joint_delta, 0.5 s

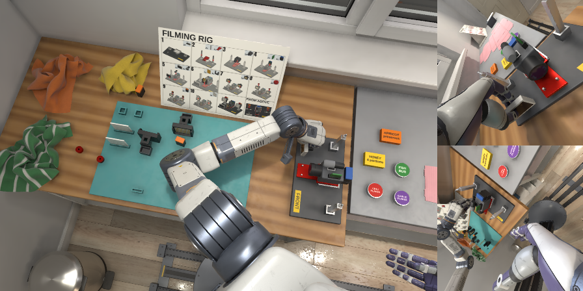R joints 39 64 -60 111 -58 65 -100, 365 -130 278, -47 88 4, 19 15 -97, 96, tips 15 -12 123, 21 106 124, 4 106 125, -13 107 122, -28 104 102. L joints 4 35 -15 102 48 -58 -39, 500 256 84, 16 13 -98, -62 79 0, 8, tips 16 -34 124, 24 -57 125, 6 -57 125, -10 -43 56, -22 -42 51. Torso joints 904. Base. Camera 38 188 1139, 21 23 -95, 74 -68 0

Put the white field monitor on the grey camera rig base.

L496507499494520515471492t501484494i498509497m499508496r500501500l500500500
